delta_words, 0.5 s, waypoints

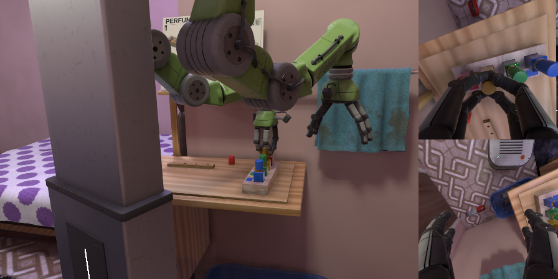R 340 234 927, 1 100 2, -76 0 65, 126, tips 18 -74 147, 18 74 147, -18 74 147, -18 -74 147. L 190 356 1217, 0 100 0, -59 0 -80, 0, tips 19 3 145, 18 -3 144, -18 -3 145, -18 3 146. Base. Camera 472, -1 24 97, 100 4 0

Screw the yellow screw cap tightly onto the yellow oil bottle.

R right 0 tipaway 0t500500500i500500500m500500500r500500500 L left 2 down 4 cw 46t500493497i500509496m500512494r500488494 B500500500
